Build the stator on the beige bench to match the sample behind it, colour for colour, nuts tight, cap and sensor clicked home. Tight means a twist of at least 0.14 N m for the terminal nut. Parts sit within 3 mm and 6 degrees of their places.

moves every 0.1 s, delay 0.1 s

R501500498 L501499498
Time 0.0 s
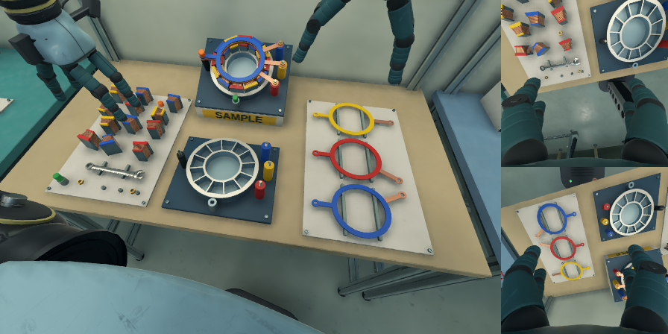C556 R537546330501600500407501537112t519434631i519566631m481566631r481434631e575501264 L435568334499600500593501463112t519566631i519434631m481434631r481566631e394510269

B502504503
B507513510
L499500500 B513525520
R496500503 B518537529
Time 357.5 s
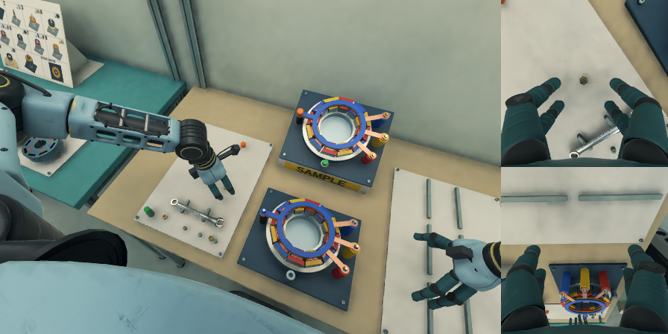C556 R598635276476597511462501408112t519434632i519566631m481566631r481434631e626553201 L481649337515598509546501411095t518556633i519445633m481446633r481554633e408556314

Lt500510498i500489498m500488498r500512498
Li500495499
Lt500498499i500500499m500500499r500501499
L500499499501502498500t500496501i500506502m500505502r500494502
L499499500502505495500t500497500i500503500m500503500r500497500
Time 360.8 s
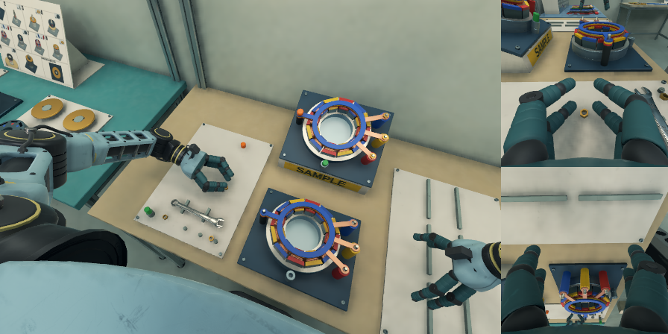C556 R598635276476597511462501408112t519434632i519566631m481566631r481434631e626553201 L485649339586535463460500408023t518520631i519480631m481481631r481519631e411579308

L500501499
L500502499t500499500i500502500m500502500r500498500
L500505499i500501500m500501500r500499500
L500507499e505510498
L500509499t500499500i500501500r500499500e506512497
L500509499500500500500i500502500m500502500r500498500e506512497
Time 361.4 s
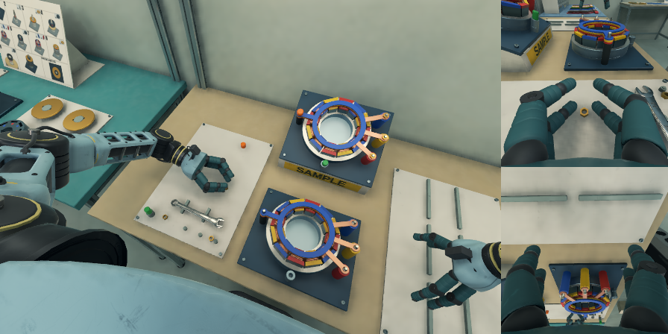C556 R598635276476597511462501408112t519434632i519566631m481566631r481434631e626553201 L485650339586535463460500408021t518519631i519481631m481482631r481518631e412580308

L500508499t500499500i500501500m500501500r500499500e506510498
L500506499e505508498
L499504500500500500500e504506499
hold
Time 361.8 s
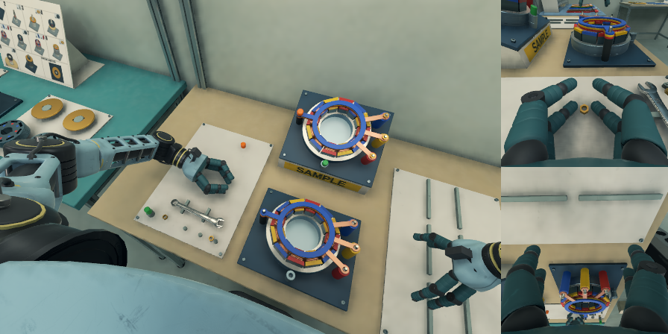C556 R598635276476597511462501408112t519434632i519566631m481566631r481434631e626553201 L485653339586535463460500408019t518518631i519482631m481483631r481517631e414584307

hold
hold
L500499499
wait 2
L500500499
L499501499
L499502499e503505498
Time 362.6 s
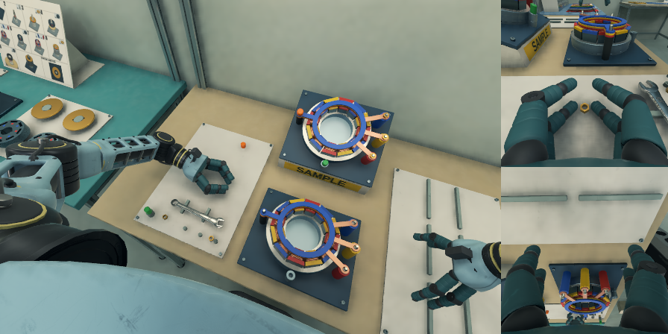C556 R598635276476597511462501408112t519434632i519566631m481566631r481434631e626553201 L485653339586535463460500408019t518518631i519482631m481483631r481517631e414584307

L499503499e503507497
hold
hold
hold
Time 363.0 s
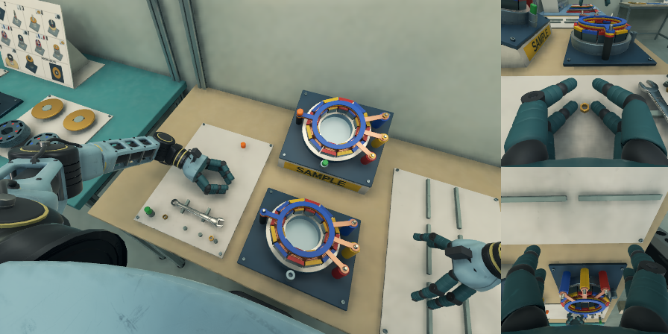C556 R598635276476597511462501408112t519434632i519566631m481566631r481434631e626553202 L485654339586534463460500408019t518518631i519482631m481483631r481517631e414585306

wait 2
L500502499r500501500
L499501499t500495500i500505500m500505500r500495500
hold
Lt500495500i500505500
L500501499t500495500i500505500m500506500r500494500
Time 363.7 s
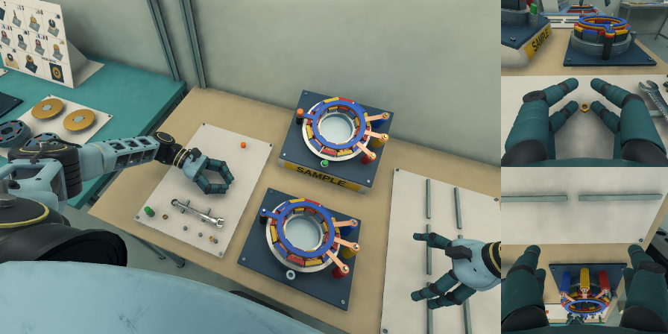C556 R598635276476597511462501408112t519434632i519566631m481566631r481434631e626553201 L485653339586535463460500408011t518514631i519486631m481485631r481516632e414585306

L500501499t500495500i500505500m500505500r500493499
Lt500495500i500505500m500505500r500493499
Lt500495500i500505500m500501500r500498499
Lt500495500i500505500m500500499r500498499
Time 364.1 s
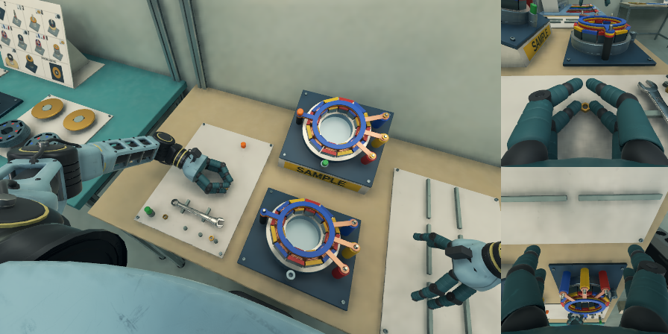C556 R598635276476597511462501408112t519434632i519566631m481566631r481434631e626553201 L485653339586535463460500408000t518508631i519491631m481488632r481515632e414585306

Lt500498499i500504498m500507497r500492497
Lt500498498i500505497m500509497r500490497
Lt500496498i500507497m500511497r500488497
Li500507497r500488496
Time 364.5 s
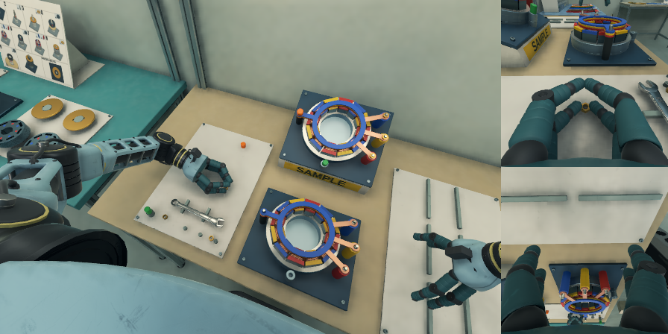C556 R598635276476597511462501408112t519434632i519566631m481566631r481434631e626553201 L485653339586535463460500408000t518506631i519494631m481490632r481514632e414585306

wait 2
L500500499e499503497
L500498499e498503496
L500497499e498503496
L499495499e498502496
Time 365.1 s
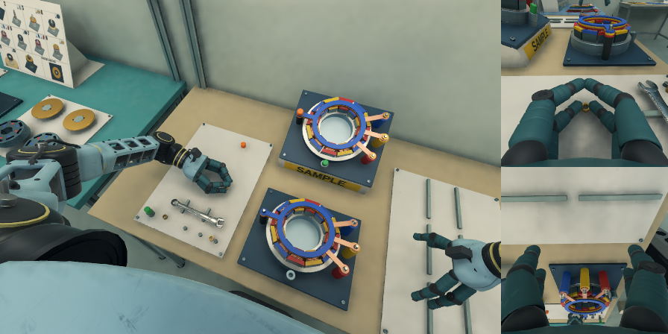C556 R598635276476597511462501408112t519434632i519566631m481566631r481434631e626553201 L485653339586535463460500408000t518506631i519494631m481490632r481514632e413586305

L499494499r500489496e498501497
L499495498e497501497
L499497499t500496498e499502498
hold
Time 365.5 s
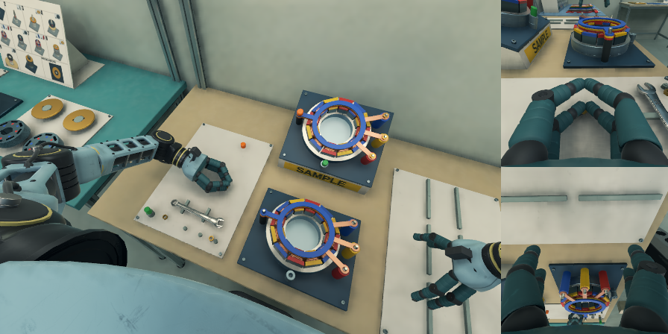C556 R598635276476597511462501408112t519434632i519566631m481566631r481434631e626553201 L485652339586535463460500408000t518506631i519494631m481496630r481507630e412586304

hold
hold
hold
hold
Lt500500499i500502499m500498500r500501500
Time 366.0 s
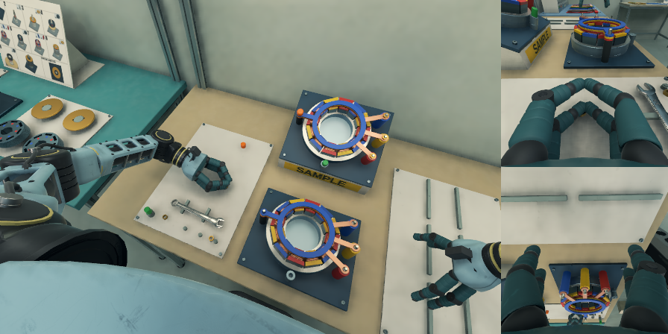C556 R598635276476597511462501408112t519434632i519566631m481566631r481434631e626553201 L485651339586535463460500408000t518506631i519494631m481496630r481506630e412586304

Lt500508500i500493500m500490501r500508501
Lt500513500i500488500m500485501r500513501
Li500488500r500512501
hold
hold
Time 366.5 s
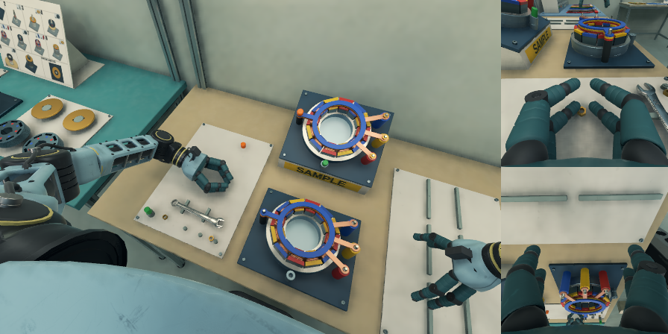C556 R598635276476597511462501408112t519434632i519566631m481566631r481434631e626553201 L485651339586535463460500408018t518518631i519483631m481483631r481517631e412586304

hold
hold
Lt500501500
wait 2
L500500501500502500500
L500501503500503500500r500499500
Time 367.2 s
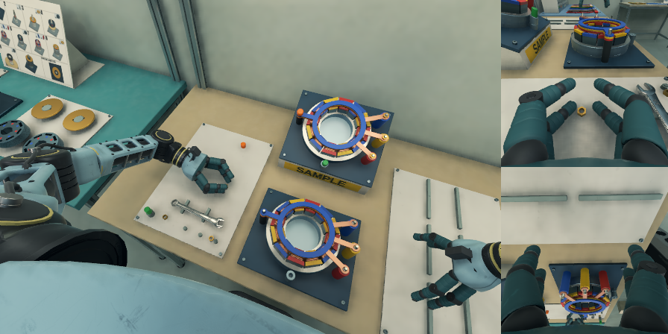C556 R598635276476597511462501408112t519434632i519566631m481566631r481434631e626553201 L485651339586535462460500408023t518520631i519481631m481481631r481520631e413586304

L499502503500503500500t500495499i500508498m500508498r500492498
L500503502t500497500i500502500m500502500r500498500
L500504500t500491497i500514495m500514495r500486495
L499504499t500501501i500499501m500499501r500501501
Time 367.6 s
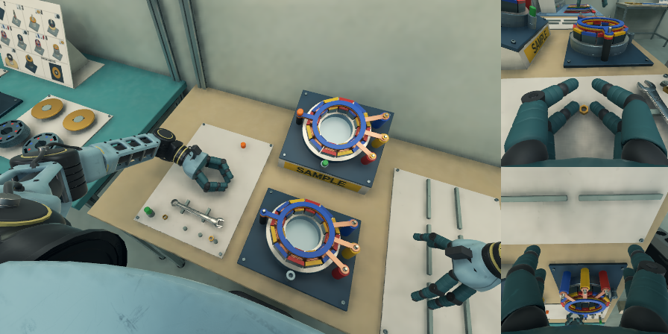C556 R598635276476597511462501408112t519434632i519566631m481566631r481434631e626553201 L485652340585535460457500410014t518516630i519486630m481486630r481515630e415587305

Lt500501501i500497501m500497501
Lr500506503
Lm500496501r500504501
hold
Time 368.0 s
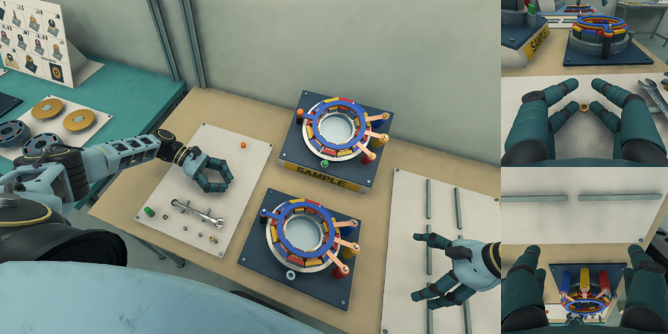C556 R598635276476597511462501408112t519434632i519566631m481566631r481434631e626553201 L485653340585535460457500410017t518517631i519483631m481483631r481517631e416588305

Lr500501500
hold
Lt500497500i500503500m500504500r500496500
Lt500491497i500512496m500513496r500486495
Lt500497500i500503500m500503500r500497500
Lt500490496i500515494m500515494r500484493
Lt500483491i500525486m500528484r500472484
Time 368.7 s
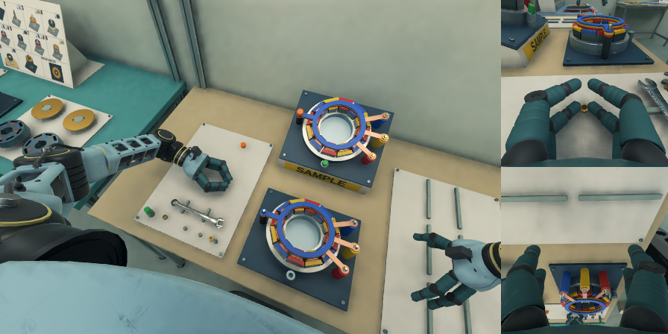C556 R598635276476597511462501408112t519434632i519566631m481566631r481434631e626553201 L485653340585535460457500410006t518511630i519489629m481487630r481513630e416588305

Lt500503501i500496502m500499501r500501501
Lt500507503m500496502r500504502
Lm500492504
Lm500493503r500508503
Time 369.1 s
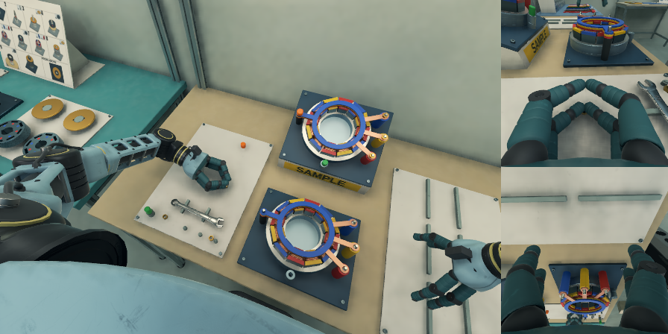C556 R598635276476597511462501408112t519434632i519566631m481566631r481434631e626553202 L484653340585535460457500410006t518512630i519490630m481489630r481510630e415588306

hold
L500500499
Lm500500499r500499500
hold
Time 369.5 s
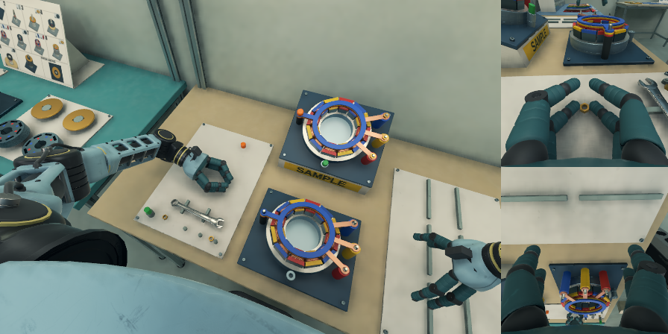C556 R598635276476597511462501408112t519434632i519566631m481566631r481434631e626553201 L485653340585535460457500410011t518513631i519487631m481485632r481515632e416588305

Lm500501499
Lm500501500
hold
L500499499
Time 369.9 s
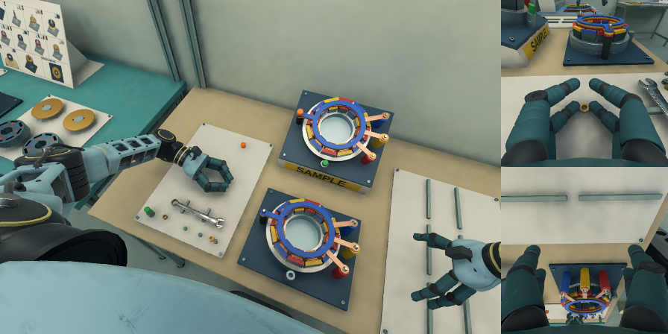C556 R598635276476597511462501408112t519434632i519566631m481566631r481434631e626553201 L485653340585535460457500410011t518513631i519487631m481486631r481514632e416588305

Lr500499499
hold
L500499499
hold
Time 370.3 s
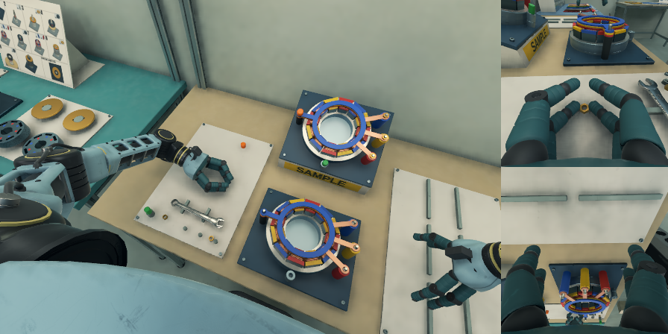C556 R598635276476597511462501408112t519434632i519566631m481566631r481434631e626553201 L485653340585535460457500410011t518513631i519487631m481486631r481514631e416588305

hold
hold
L500498499
hold
L500497500
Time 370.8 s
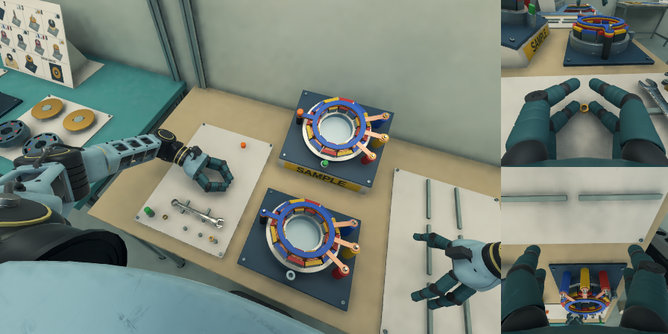C556 R598635276476597511462501408112t519434632i519566631m481566631r481434631e626553201 L485653340585535460457500410011t518513631i519487631m481486631r481514631e416588305

hold
L500497499
L499497499
hold
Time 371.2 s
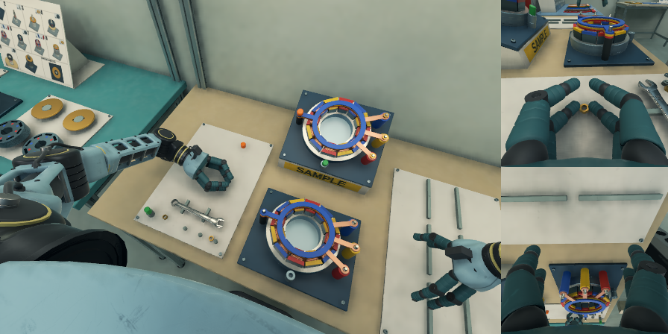C556 R598635276476597511462501408112t519434632i519566631m481566631r481434631e626553201 L485652340585535460457500410011t518513631i519487631m481486631r481514631e415587305

L499498499
hold
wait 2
L500496499
L500492499
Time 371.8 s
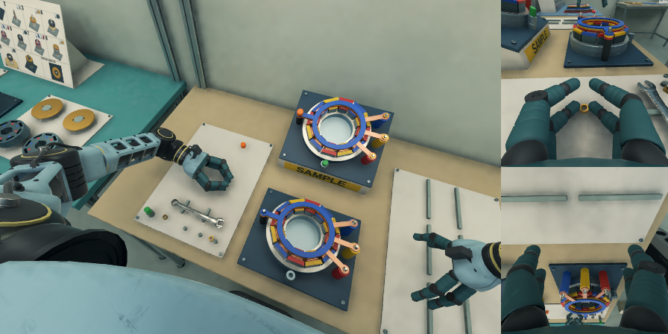C556 R598635276476597511462501408112t519434632i519566631m481566631r481434631e626553201 L485652340585535460457500410011t518513631i519487631m481486631r481514631e415587305

L500488499
L499484498
L499483498
L500481498
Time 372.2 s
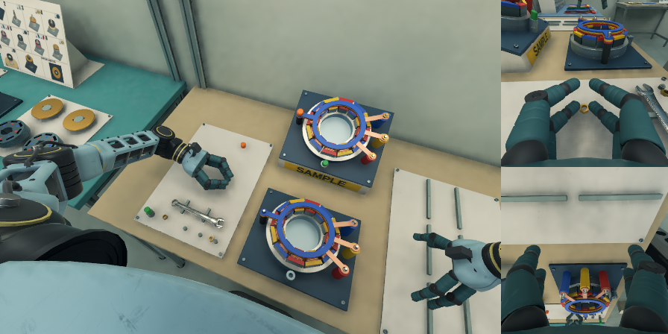C556 R598635276476597511462501408112t519434632i519566631m481566631r481434631e626553201 L485648340585535460457500410011t518513631i519486631m481486631r481514631e412585304

L504480497
L510478496
L515477495
L517476494
